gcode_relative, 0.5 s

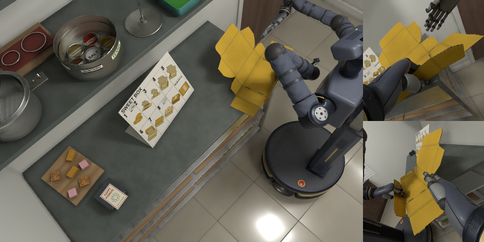R 475 -259 908, -69 56 -46, 64 77 -2, 30, tips 56 104 74, 26 143 97, 5 153 102, -18 145 97, -40 123 85. L 352 -79 839, 29 -1 -96, -96 2 -29, 0, tips 16 -45 123, 22 -57 124, 3 -55 125, -12 -55 121, -27 -54 109. Base. Camera 43 1030 2392, 34 -31 -89, -79 -61 -9

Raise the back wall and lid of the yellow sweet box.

T1 G91 G1 X8.2 Y-2.1 Z-0.5 A4.5 B8.3 C-0.2 S29.2
